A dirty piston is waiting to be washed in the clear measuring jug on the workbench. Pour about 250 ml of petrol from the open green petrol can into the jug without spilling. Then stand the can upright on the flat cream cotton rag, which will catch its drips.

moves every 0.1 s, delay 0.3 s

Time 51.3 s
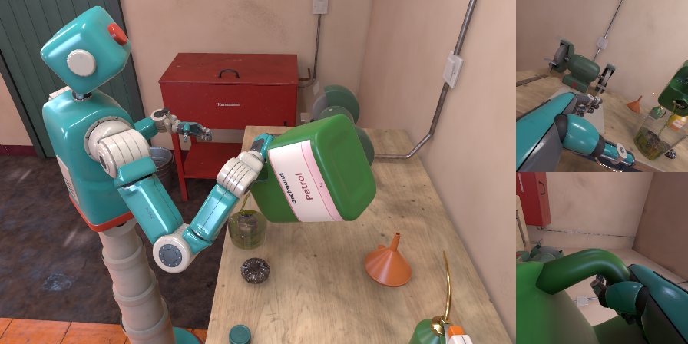C537 R507614419569550552488437577000t524543567i513523547m503522547r494519544l486519544e453646375 L448649490542512410409503458063t510508581i514431582m503430583r492430580l481431568e376651481

R509496491507500511500
R510496490508501512500
R510496491509501512500i501507487
R509496492508500512500
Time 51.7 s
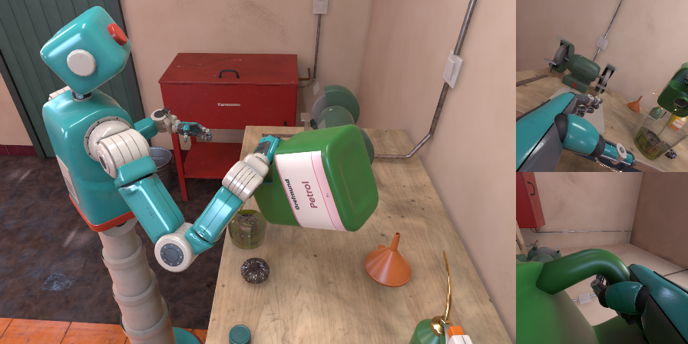C537 R509614416564553556495430572000t524543567i513523547m504522547r494519544l486519544e454645375 L448649490542512410409503458063t510508581i514431582m503430583r492430580l481431568e376651481

R508496492508500512500
R507496493507500511500m500507490
R505497494506501509500
R502497496503501505500l500509486
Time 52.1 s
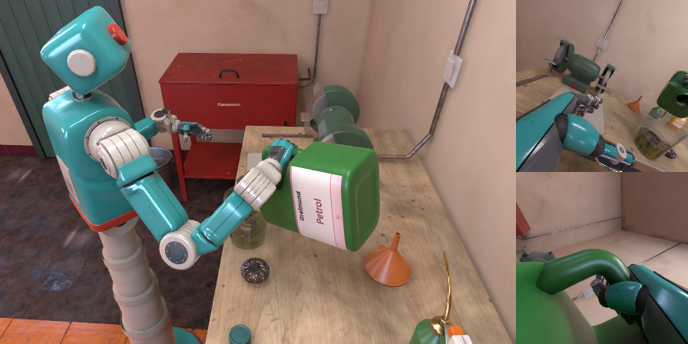C537 R514613413553556564510421561000t524543567i513523547m503522547r494519544l486519544e457643375 L448649490542512410409503458063t510508581i514431582m503430583r492430580l481431568e376651481

R500498498500500502500
R498498499499500500500
Rt499504497
hold
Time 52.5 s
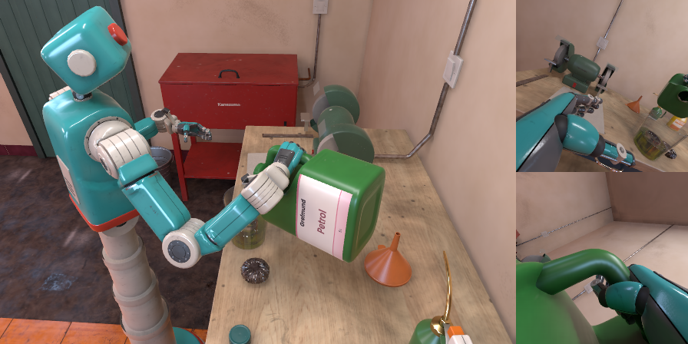C537 R517613411547556568520418553000t524543567i513523547m504522547r494519544l486519544e459642375 L448649490542512410409503458063t510508581i514431582m503430583r492430580l481431568e376651481

hold
hold
hold
R498498501
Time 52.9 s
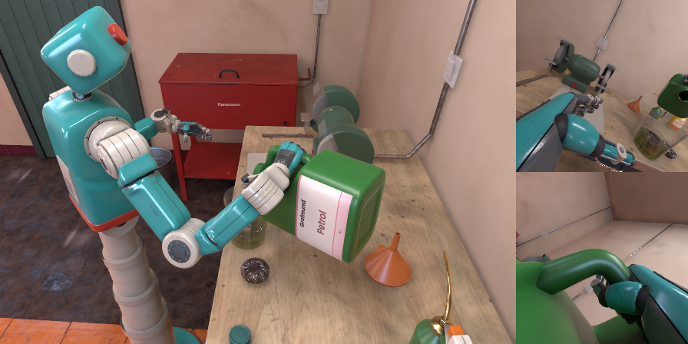C537 R517613411547556569521418553000t524543567i513523547m504522547r494519544l486519544e459642375 L448649490542512410409503458063t510508581i514431582m503430583r492430580l481431568e376651481

Rt499503498l499508486
R498497500499500499500
Rr498509491
R497498500i500507487
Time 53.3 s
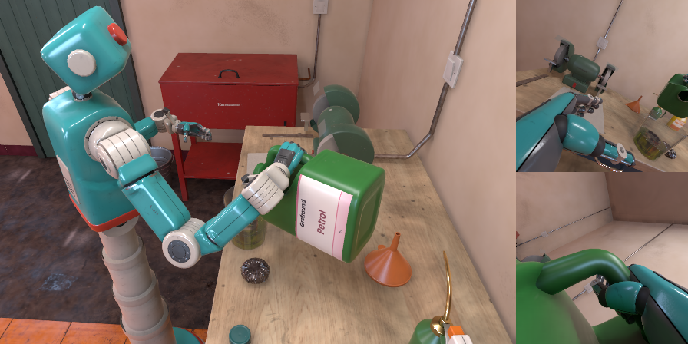C537 R517613411547556569520418553000t524543567i513523547m504522547r494519544l486519544e459642375 L448649490542512410409503458063t510508581i514431582m503430583r492430580l481431568e376651481

Rt498503499
hold
hold
Rt498504498i501507487
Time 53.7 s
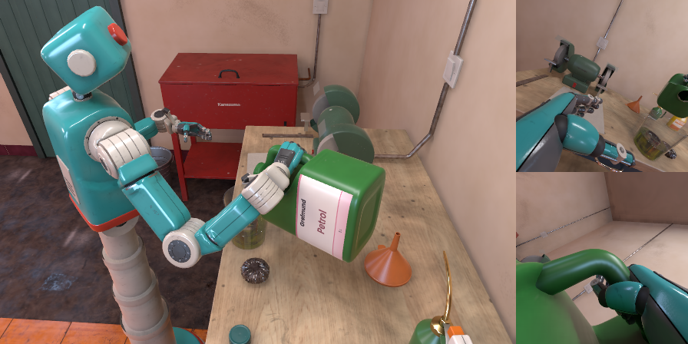C537 R517613411547555569520417553000t524543567i513523547m504522547r494519544l486519544e459642375 L448649490542512410409503458063t510508581i514431582m503430583r492430580l481431568e376651481

Rr499509491
hold
hold
hold
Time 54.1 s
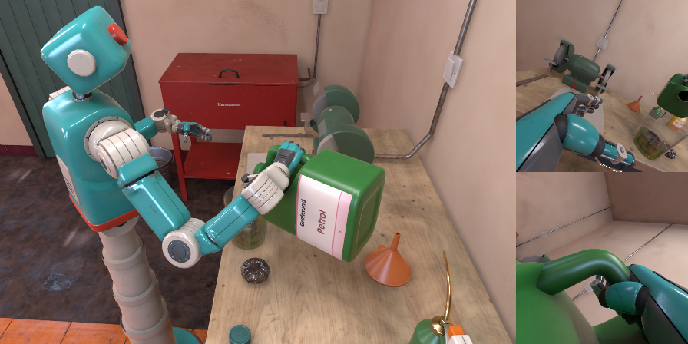C537 R517613411547555569520417553000t524543567i513523547m504522547r494519544l486519544e459642375 L448649490542512410409503458063t510508581i514431582m503430583r492430580l481431568e376651481

hold
hold
hold
hold
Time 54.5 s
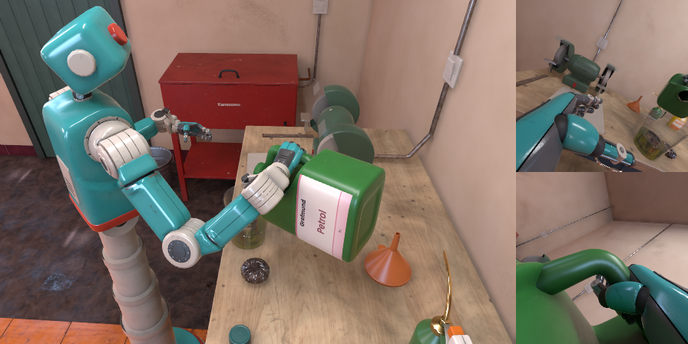C537 R517613411547555569520417553000t524543568i513523547m504522547r494519544l486519544e459642375 L448649490542512410409503458063t510508581i514431582m503430583r492430580l481431568e376651481

hold
Rt499504497
Rr500509492
hold
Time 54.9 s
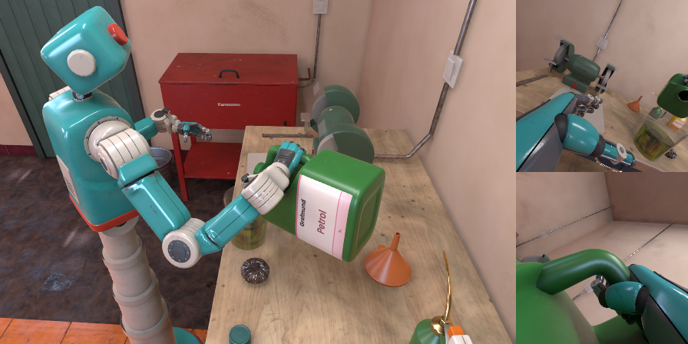C537 R517613411547555569520417553000t524543568i513523547m504522547r494519544l486519544e459642375 L448649490542512410409503458063t510508581i514431582m503430583r492430580l481431568e376651481

Lt506497501i500497499m500499500
Rr499509491 Lt526481500i501492496m500492499r500497499
Lt538460490i502482489m500482495r499490496l498497498
Lt531445477i503479484m500476490r498485493l495492494
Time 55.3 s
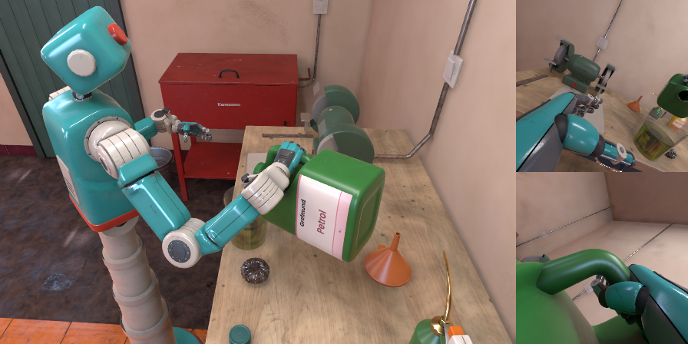C537 R517613411547555569520417553000t524543567i513523547m504522547r495519544l486519544e459642375 L448649490542512410409503458063t510508581i514430582m503430583r492430580l481431568e376651481

Lt504443469m500480489r497483490l493489490
Lt488461477i502492492m500488490r498485489
Rr498509491 Lt489482489m500494494r499491492
Lt493494497i501499499m500498497
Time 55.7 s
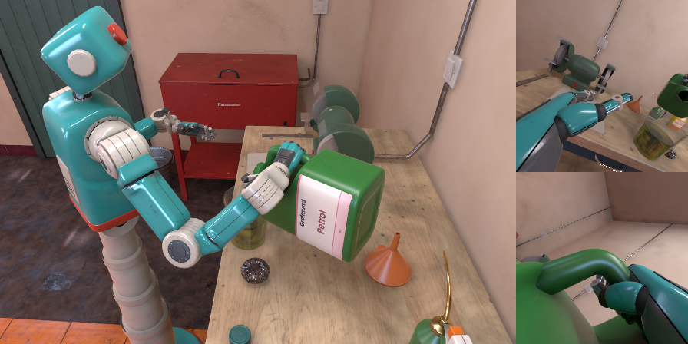C537 R517613411547555569520417553000t524543567i513523547m504522547r495519544l486519544e459642375 L448649490542512410409503458041t553462567i516412572m503408576r490417575l478427565e376651481

Lt498499500i499512506m500508505r500503502l499500500
Lt500501501i498528506m501526511r501516509l501508505
Ri502507488 Lt501502502i498534499m501536506r502532508l503521507
Lt502502501i499522495m500531499r502534501l504527503
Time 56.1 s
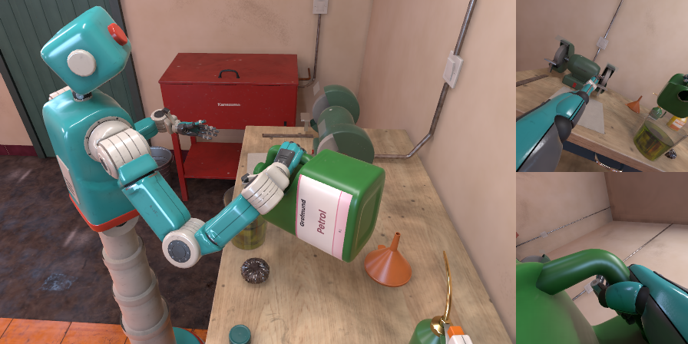C537 R517613411547555569520417553000t524543567i513523547m504522547r494519544l486519544e459642375 L448649490542512410409503458019t540434550i517409569m502400569r489406566l474421559e376651481

Lt503502501m500517496r501525495l503523496
Lt502502501i500503498m500507498
Lm500504498
Ll501502498
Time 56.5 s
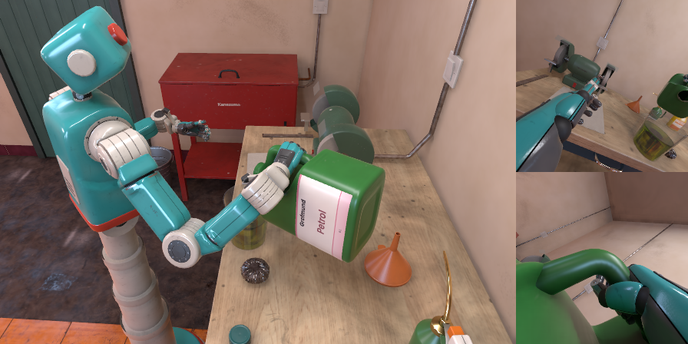C537 R517613411547555569520417553000t524543567i513523547m504522547r494519544l486519544e459642375 L448649490542512410409503458000t541435552i515445571m503439576r491441573l478446565e376651481

R499498499499500500500i501507488
R500498498501500502500r499509491
R501497497503500505500
R503497496504500508500
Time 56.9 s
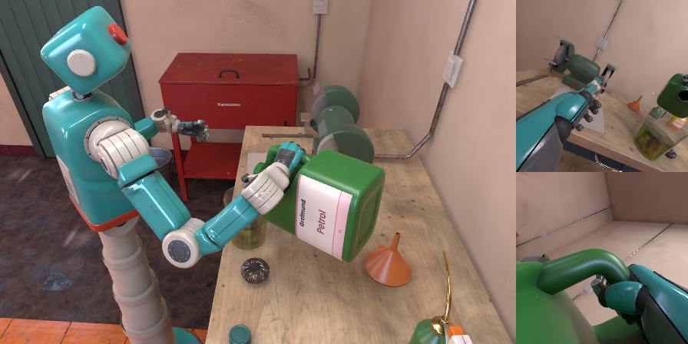C537 R517613411547555569521417552000t524543567i513523547m504522547r494519544l486519544e459642375 L448649490542512410409503458000t543437553i515446569m503444573r491448570l479454560e376651481

R505497495506500509500
R506497493507500510500
R507497492508500511500i500507488m499507490 L502500497
R509496492508500512500 L507501493499499499500
